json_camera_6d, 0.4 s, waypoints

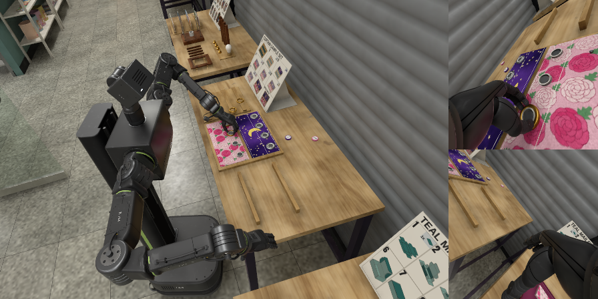R 98 304 918, 13 70 70, 84 -45 30, 81, tips 13 -10 103, 18 89 104, 3 89 105, -11 90 102, -24 88 86. L 33 -95 1584, 14 71 69, -95 -10 30, 25, tips 11 -22 104, 20 -59 105, 5 -59 105, -8 -34 56, -18 -33 50. Base. Camera 1065, -13 -71 -70
{"right": {"position": [0.098, 0.304, 0.918], "rotation": [-0.528, -0.548, 0.649, 0.839, -0.453, 0.301], "gripper": 0.081, "thumb": [0.013, -0.010, 0.103], "index": [0.018, 0.089, 0.104], "middle": [0.003, 0.089, 0.105], "ring": [-0.011, 0.090, 0.102], "little": [-0.024, 0.088, 0.086]}, "left": {"position": [0.033, -0.095, 1.584], "rotation": [-0.279, 0.701, -0.656, -0.949, -0.099, 0.298], "gripper": 0.025, "thumb": [0.011, -0.022, 0.104], "index": [0.020, -0.059, 0.105], "middle": [0.005, -0.059, 0.105], "ring": [-0.008, -0.034, 0.056], "little": [-0.018, -0.033, 0.050]}, "base": [0.000, 0.000, 0.000]}

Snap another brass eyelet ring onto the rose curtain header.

{"right": {"position": [0.100, 0.303, 0.919], "rotation": [-0.528, -0.547, 0.649, 0.839, -0.452, 0.302], "gripper": 0.081, "thumb": [0.013, -0.010, 0.103], "index": [0.018, 0.089, 0.104], "middle": [0.003, 0.089, 0.105], "ring": [-0.011, 0.090, 0.102], "little": [-0.024, 0.088, 0.086]}, "left": {"position": [0.034, -0.098, 1.583], "rotation": [-0.276, 0.699, -0.660, -0.950, -0.092, 0.300], "gripper": 0.032, "thumb": [0.016, -0.014, 0.106], "index": [0.020, -0.060, 0.105], "middle": [0.005, -0.059, 0.105], "ring": [-0.008, -0.034, 0.056], "little": [-0.018, -0.033, 0.051]}, "base": [0.000, 0.000, 0.000]}
